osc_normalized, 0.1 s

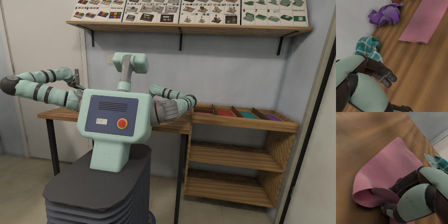R 535 32 811, 0 3 -100, 0 100 3, 0, tips 14 36 103, 18 47 104, 3 47 104. L 391 400 901, 0 0 -100, -94 34 0, 44, tips 13 -11 104, 18 -67 105, 4 -67 105. Base. Camera -637 -341 1158, 95 13 -27, 15 -99 6

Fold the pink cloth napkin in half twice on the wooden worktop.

[0.001, 0.002, 0.013, -0.007, 0.000, 0.000, 1.00, 0.000, 0.000, 0.000, 0.000, 0.000, 0.000, 0.000, 0.000, 0.000, 0.000, 0.000, 0.000, 0.000, 0.000, 0.000, -0.08, 0.000, 0.000, 0.000, 0.000, 0.000, 0.000, 0.000, 0.000, 0.000, 0.000, 0.000, 0.000]
